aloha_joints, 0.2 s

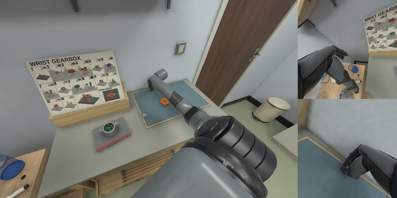R joints 20 41 -2 76 29 -58 16, 650 -505 38, 6 -2 -100, 96 -26 6, 5, tips 17 33 123, 24 54 124, 6 55 124, -13 41 66. L joints 89 87 -48 111 -96 103 -115, 480 218 432, 0 0 -100, -92 -40 0, 96, tips 17 13 122, 29 -106 123, 6 -107 125, -18 -107 121. Torso joints 725. Base. Head -38 45. Camera 114 -51 602, 55 -44 -71, -62 -78 0
[1.558, 1.522, -0.834, 1.945, -1.684, 1.791, -2.004, 1.00, 0.017, 0.013, 0.122, 0.029, -0.106, 0.123, 0.006, -0.107, 0.125, -0.018, -0.107, 0.121, 0.350, 0.707, -0.038, 1.333, 0.509, -1.018, 0.287, 0.05, 0.017, 0.033, 0.123, 0.024, 0.054, 0.124, 0.006, 0.055, 0.124, -0.013, 0.041, 0.066, 0.725, 0.000, 0.000, 0.000, -0.671, 0.786]

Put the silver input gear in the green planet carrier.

[1.558, 1.523, -0.834, 1.945, -1.684, 1.791, -2.005, 1.00, 0.017, 0.013, 0.122, 0.029, -0.106, 0.123, 0.006, -0.107, 0.125, -0.018, -0.107, 0.121, 0.349, 0.707, -0.038, 1.333, 0.508, -1.017, 0.288, 0.00, 0.018, 0.045, 0.120, 0.024, 0.050, 0.123, 0.006, 0.052, 0.122, -0.013, 0.041, 0.064, 0.725, 0.000, 0.000, 0.000, -0.670, 0.786]
